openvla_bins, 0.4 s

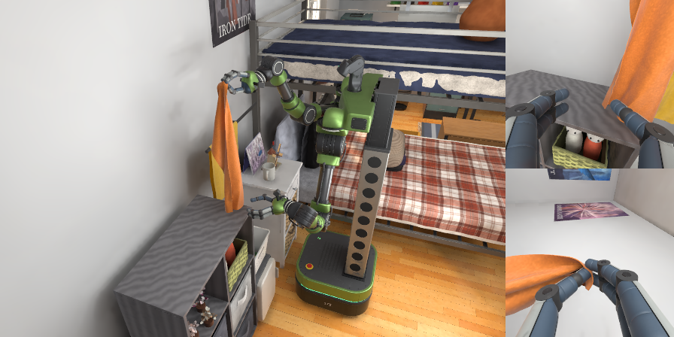R -100 -330 1322, -76 14 -64, 17 -91 -39, 0, tips 0 -5 145, 12 2 147, -12 3 147. L -1 157 1456, -97 5 22, 15 -57 81, 59, tips 0 39 146, 12 -38 147, -12 -38 147. Camera 1985, -3 -84 -54

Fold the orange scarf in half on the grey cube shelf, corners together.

128 128 128 128 128 128 0 128 128 128 128 128 128 128 128 128 128 128 128 128 128 128 121 128 128 128 128 128 128 128 128 128
